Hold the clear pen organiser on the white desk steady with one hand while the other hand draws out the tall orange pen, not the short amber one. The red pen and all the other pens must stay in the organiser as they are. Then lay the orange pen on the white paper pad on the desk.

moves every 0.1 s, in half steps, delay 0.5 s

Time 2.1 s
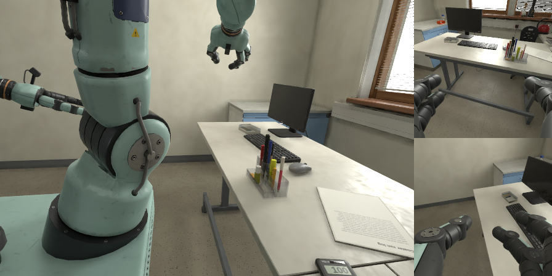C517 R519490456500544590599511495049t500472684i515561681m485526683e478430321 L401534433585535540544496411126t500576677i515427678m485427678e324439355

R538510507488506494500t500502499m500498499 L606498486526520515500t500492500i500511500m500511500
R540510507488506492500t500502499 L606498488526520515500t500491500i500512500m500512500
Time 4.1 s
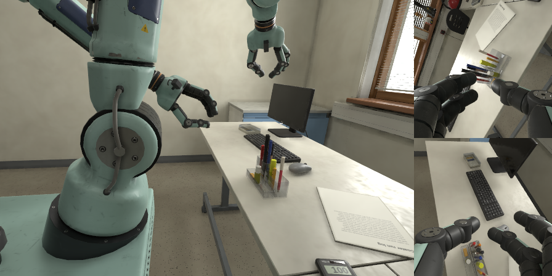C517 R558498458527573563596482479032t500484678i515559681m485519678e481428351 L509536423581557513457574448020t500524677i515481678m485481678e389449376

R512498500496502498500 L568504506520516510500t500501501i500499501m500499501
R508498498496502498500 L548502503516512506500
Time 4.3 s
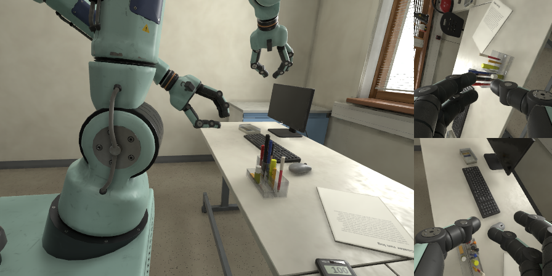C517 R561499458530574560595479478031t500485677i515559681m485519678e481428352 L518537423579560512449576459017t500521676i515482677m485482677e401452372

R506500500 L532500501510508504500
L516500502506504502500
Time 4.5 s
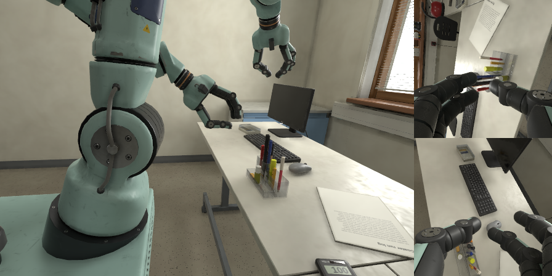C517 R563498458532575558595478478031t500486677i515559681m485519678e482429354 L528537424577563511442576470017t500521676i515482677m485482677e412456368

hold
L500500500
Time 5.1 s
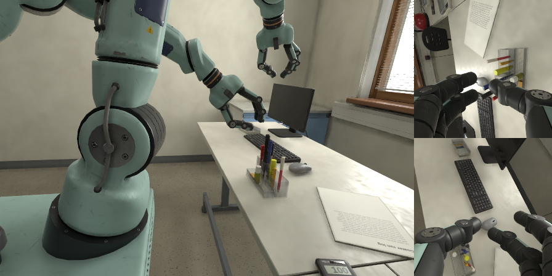C517 R566499458533576555594476477030t500486677i515559681m485519678e484429355 L542538425573568511433574489017t500521677i515482678m485482678e424465365

R500516500e496516504 L500516500e504516494
R500528500e498530502 L500528500e500528498
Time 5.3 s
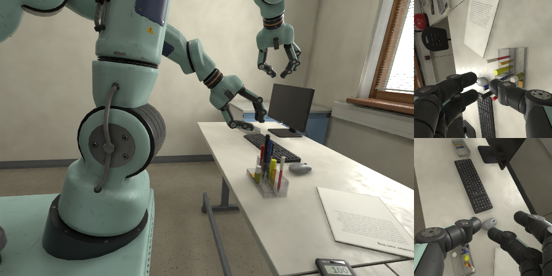C517 R566498458533576555594476477030t500486677i515559681m485519678e484429355 L542538425573567512433574489017t500521677i515482678m485482678e424465365

R500538500e500538500 L500538502e498538500
R498546500e500542500 L500546500e500542502
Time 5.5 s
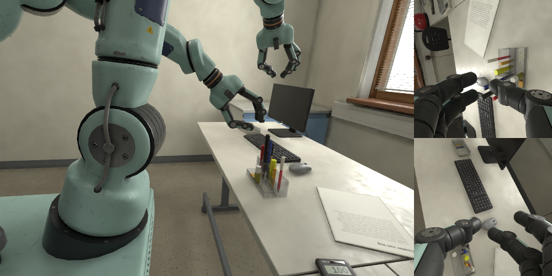C517 R566499458533576555594476477030t500486677i515559681m485519678e484429355 L542538425573567512433574489017t500521677i515482678m485482678e424465365

R498552500e502542500 L500552500e500544504
R500548500e502542500 L500548500e500542502
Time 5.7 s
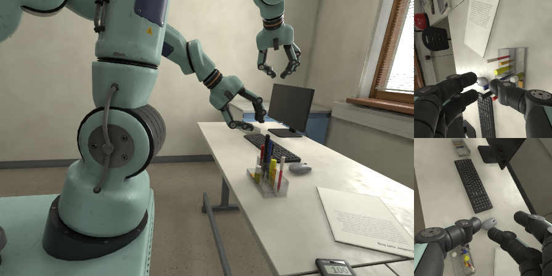C517 R566500457533576555594476477030t500486677i515559681m485519678e483430355 L542540424573567512433574489017t500521677i515482678m485482678e424466364

R500542500e502542498 L498542500e498540500
R500538500e500542498 L498538498e498540498
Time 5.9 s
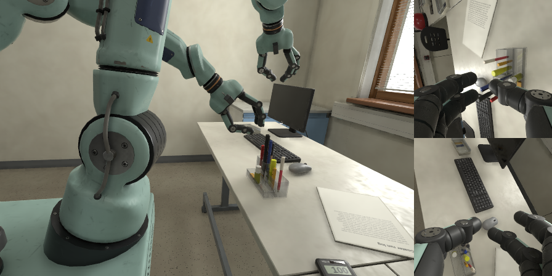C517 R566504458533576555594476477030t500486677i515559681m485519678e483434355 L542544425573567512433574489017t500521677i515482678m485482678e424470365

R500540500e500542500 L500542500e500542500
R500538500498500498500e498542500 L500540500e500542500
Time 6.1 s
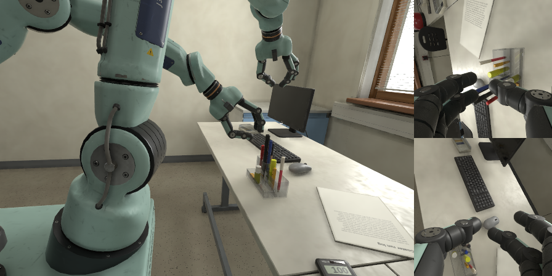C517 R566510458533576555594476477030t500486677i515559681m485519678e483439355 L542549425573567512433574489017t500521677i515482678m485482678e424475365

R500540500e498542500 L500542500e500542500
R498542500500500500500e500542500 L500542500e500542500
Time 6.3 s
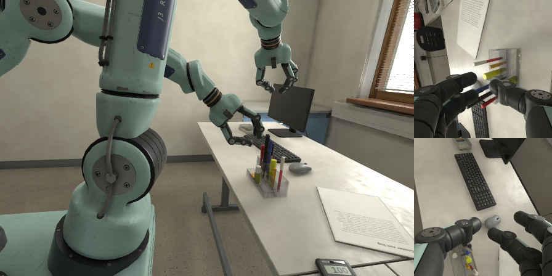C517 R566515458533576555594476477030t500486677i515559681m485519678e484443355 L542554425573567512433574489017t500521677i515482678m485482678e424479365

R498542500e500542500 L500540500e500540500
R500542500e500542500 L500540500e498540500
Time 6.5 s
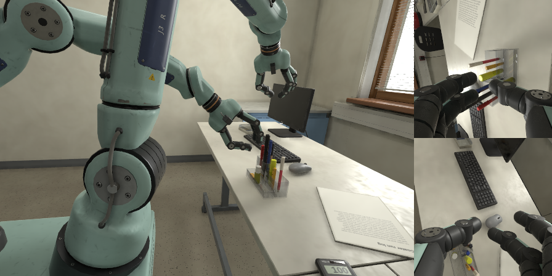C517 R566519458533576555594476477030t500486677i515559681m485519678e484448355 L542558425573567512434574489017t500521677i515482678m485482678e424484365

R500540500e500542500 L498540500e500540498
R500540500e500542500 L498542500e500540498
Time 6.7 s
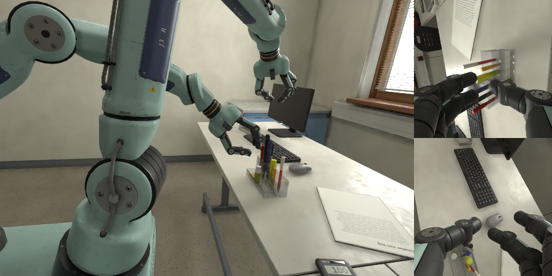C517 R566523458534577555594475477030t500486677i515559681m485519678e484452355 L542563425573567512434574489017t500521677i515482678m485482678e424488365

R500538500e500542500 L500540500e500540500
R500538498e498542500 L500540500e500540500
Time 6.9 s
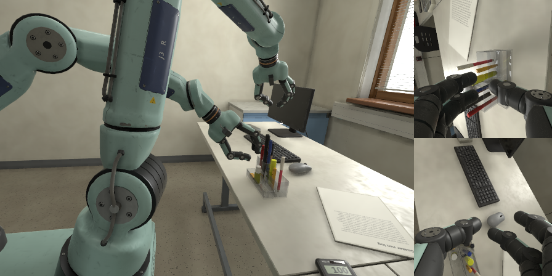C517 R566528458534577555594475477030t500486677i515559681m485519678e484457355 L542567425573567512433574489017t500521677i515482678m485482678e424493365

R500540498e500542500 L500540500e500540500
R500542500e500542500 L500540500e500540500
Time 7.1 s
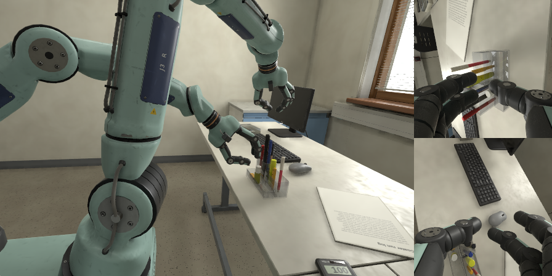C517 R566533458534577555594475477030t500486677i515559681m485519678e484461355 L542573425573567512434574489017t500521677i515482678m485482678e424497365

R498540500e500542500 L500538500e500540498
R498532500e498542500 L500534500e498538496
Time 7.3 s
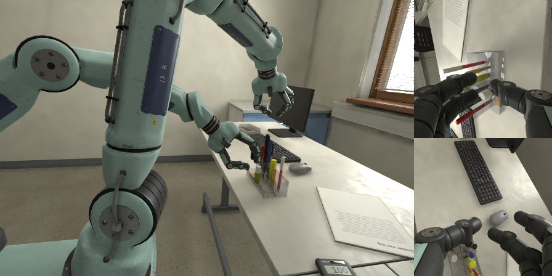C517 R566537458534577555594475477030t500486677i515559681m485519678e484466355 L542576425573567512433574489017t500521677i515482678m485482678e424501365

R500522500e496536500 L500524498e498532496
R500512500e498520500 L500512500e498518496
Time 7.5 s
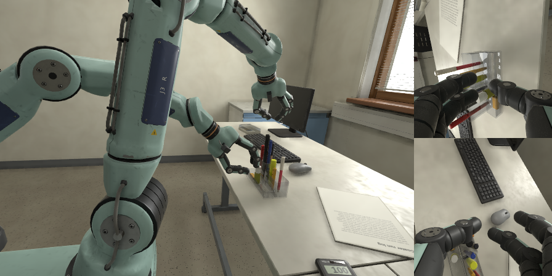C517 R566541457534577555594475477030t500486677i515559681m485519678e483470355 L542580425573567512434574489017t500521677i515482678m485482678e424506365

hold
hold
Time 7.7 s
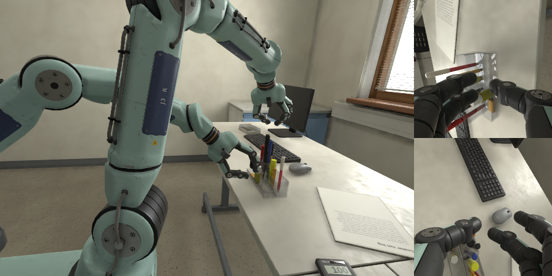C517 R566545457534577555594475477030t500486677i515559681m485519678e484474355 L542585425573567512433574489017t500521677i515482678m485482678e424510365

hold
hold
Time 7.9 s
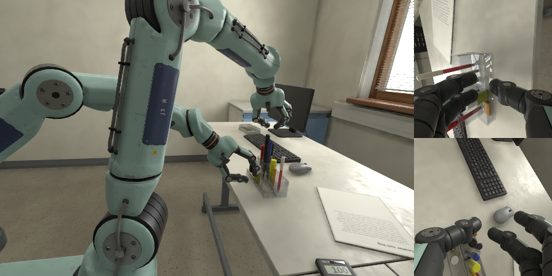C517 R566548457534577555594475477030t500486677i515559681m485519678e483478355 L542588425573567512434574489017t500521677i515482678m485482678e424514365

hold
L506504500500498500500t500497500i500503500m500503500
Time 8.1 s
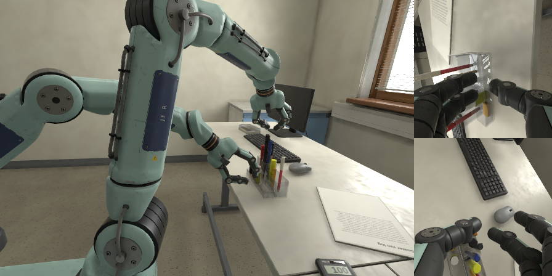C517 R566548457534577555594475477030t500486677i515559681m485519678e483479355 L542588425573567512434574489017t500521677i515482678m485482678e424515364

L516508502t500495500i500505500m500505500
L526514505500498498500t500494500i500506500m500506500
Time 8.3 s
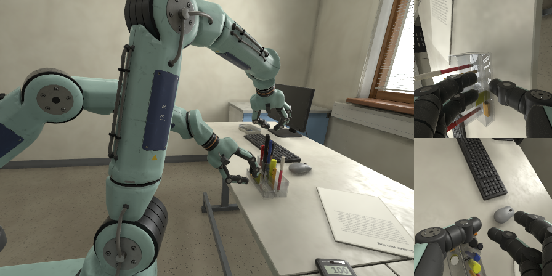C517 R566548457534577555594475477030t500486677i515559681m485519678e483479355 L542588425573567512434574489017t500521677i515482678m485482678e424515364

L532520505500498498500t500495500i500506500m500506500
L532524505500496500500t500495500i500506500m500506500
L530524503t500495500i500506500m500506500
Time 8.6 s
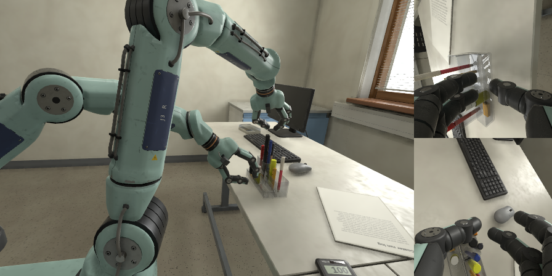C517 R566548457534577555594475477030t500486677i515559681m485519678e483479355 L542588425573567512434574489016t500520677i515482678m485482678e425515364

L518520502t500495500
L508518502t500497499i500503499m500503499
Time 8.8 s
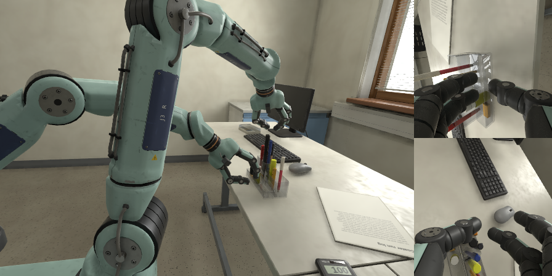C517 R566548457534577555594475477030t500486677i515559681m485519678e483479355 L544589425573567512434574489010t500517677i515485678m485485678e427517365

L502516502t500495498i500504498m500504498
L502514500
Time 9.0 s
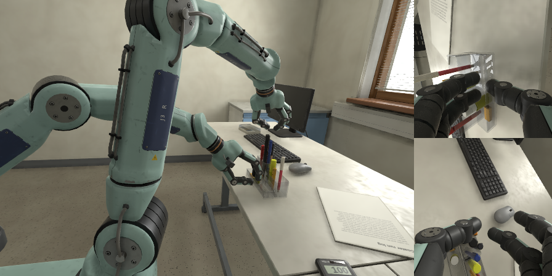C517 R566548457534577555594475477030t500486677i515559681m485519678e483479355 L548591426573567513434574488004t500514677i515488678m485488678e430521365

L500512500i500504499m500504499
L500512500500500500500
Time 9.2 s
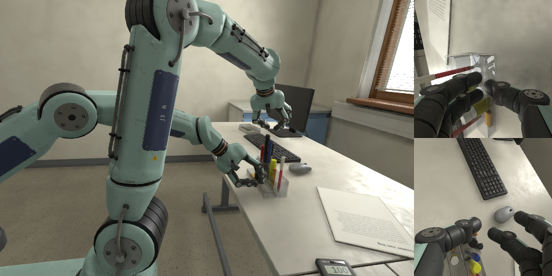C517 R566548457534577555594475477030t500486677i515559681m485519678e483479355 L551594426573567514434574487000t500510677i515492679m485492679e432524365

hold
hold
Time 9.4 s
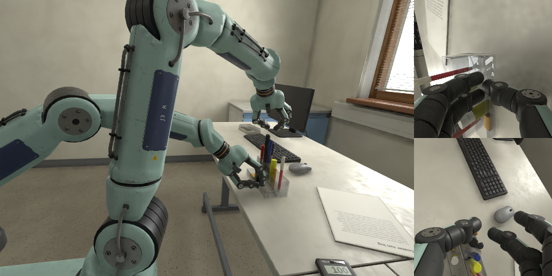C517 R566548457534577555594475477030t500486677i515559681m485519678e483479355 L551596426573567514434574487000t500509676i515493678m485493678e432525365

R500508502498502502500
R502518504498506502500
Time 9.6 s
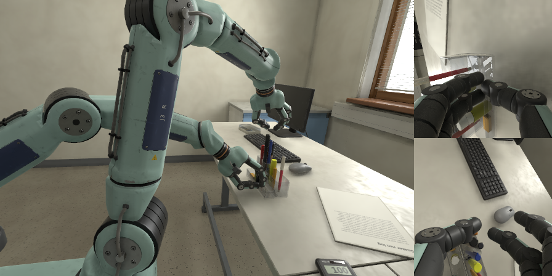C517 R566548457534577555594475477030t500486677i515559681m485519678e483479355 L551596426573567514434574487000t500508676i515493678m485493678e432525366

R504528506496508502500
R502534506496506502500
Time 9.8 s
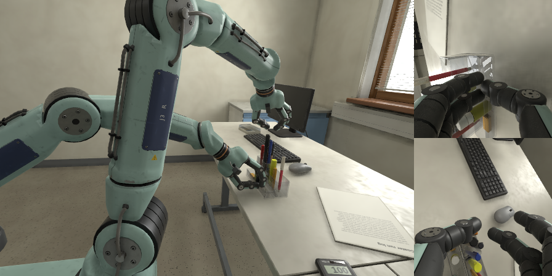C517 R566548457534577555594475477030t500486677i515559681m485519678e483479355 L551596426573566514435575487000t500508676i515493678m485493678e432524366

R500538506498504502500
R500538504
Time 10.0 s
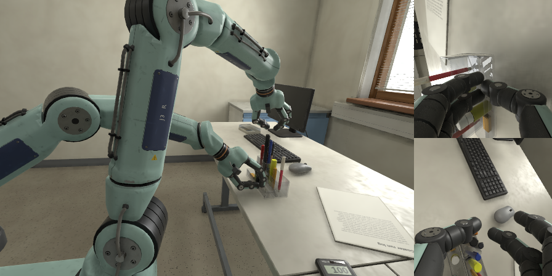C517 R566548457534577555594475477030t500486677i515559681m485519678e483479356 L551596426573566514435575487000t500508676i515493678m485493678e432524366

R500536502
R500532500
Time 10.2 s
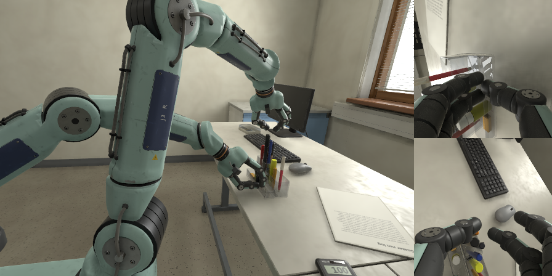C517 R566551458535577553594476475030t500486677i515559681m485519678e484479357 L551596426574566514435575487000t500508676i515493678m485493678e432524366

R500526500
R500520500
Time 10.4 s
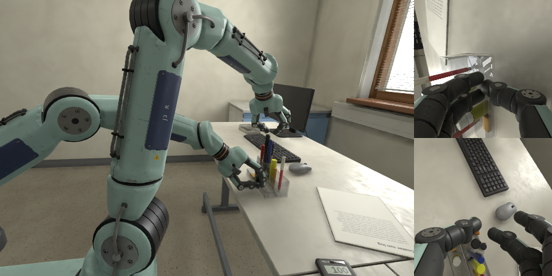C517 R566555458535579551593476473030t500486677i515559681m485519678e485480358 L551596426574566514435575487000t500508676i515493678m485493678e432524366

R500514500
R500510500
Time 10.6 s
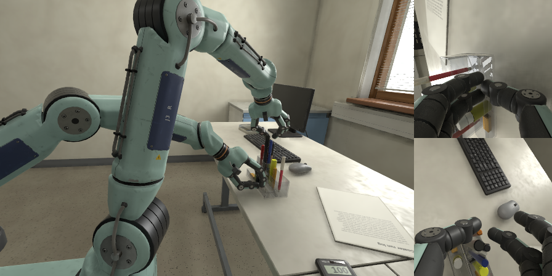C517 R566559459535579551593476473030t500486677i515559681m485519678e487480358 L551596426574566514435575487000t500508676i515493678m485493678e432524366

hold
hold
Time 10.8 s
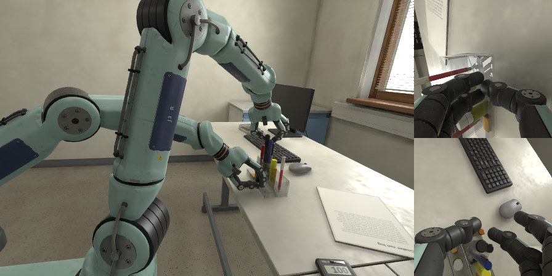C517 R566562459535579551593476473030t500486677i515559681m485519678e488480359 L551596426574566514435575487000t500508676i515493678m485493678e432524366

hold
R500502500
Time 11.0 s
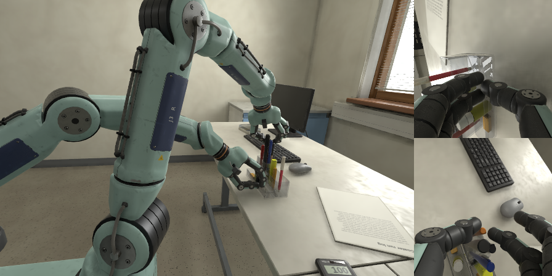C517 R566564459535579551593476473030t500486677i515559681m485519678e488480359 L551596426574566514435575487000t500508676i515493678m485493678e432524366

R502504500
R502506498
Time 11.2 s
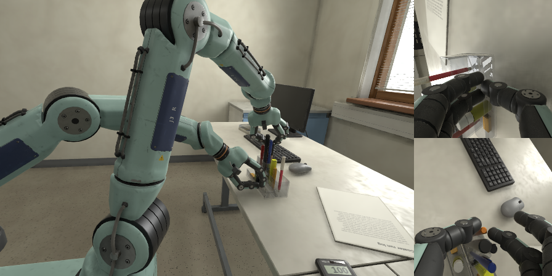C517 R566565459535579551593476473030t500486677i515559681m485519678e489480359 L551596426574566514435575487000t500508676i515493678m485493678e432524366

R504506498
R504504498
R504504498
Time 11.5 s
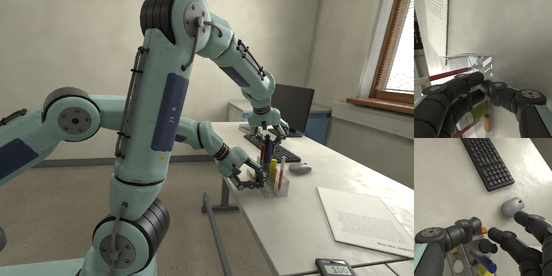C517 R566565459535579551593476473030t500486677i515559681m485519678e489480359 L551596426574566514435575487000t500508676i515493678m485493678e432524366

R504504498
hold
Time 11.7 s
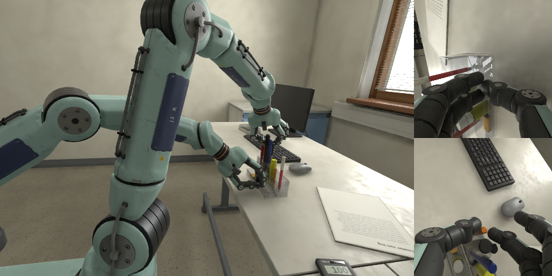C517 R566565458535579551593476473030t500486677i515559681m485519678e489481359 L551596426574566514435575487000t500508676i515493678m485493678e432524366

R502502500
hold
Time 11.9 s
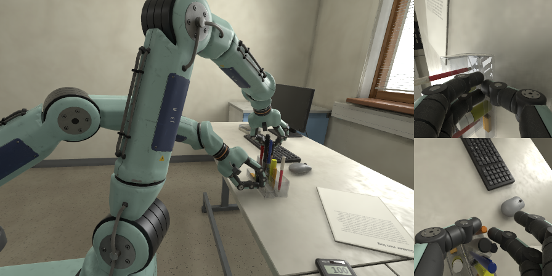C517 R567566458535579551593476473030t500486677i515559681m485519678e489481358 L551596426574566514435575487000t500508676i515493678m485493678e432524366

hold
Rm500496499
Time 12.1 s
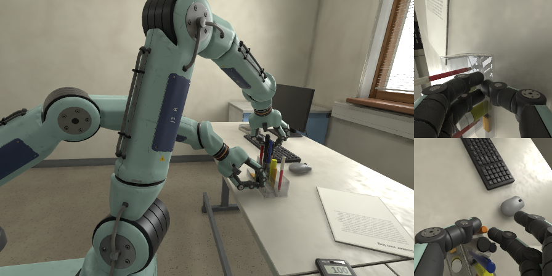C517 R567566458535579551593476473030t500486677i515559681m485519678e490481358 L551596426574566514435575487000t500508676i515493678m485493678e432524366

hold
hold
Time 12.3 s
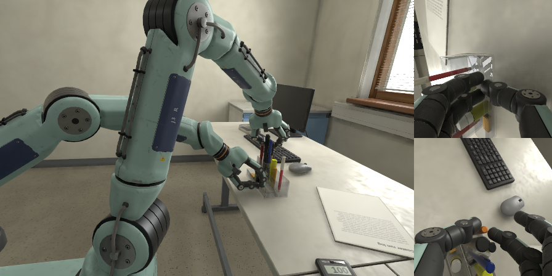C517 R567566458535579551593476473030t500486677i515559681m485519678e490481358 L551596426574566514435575487000t500508676i515493678m485493678e432524366

Rm500497499
hold
Rm500497500
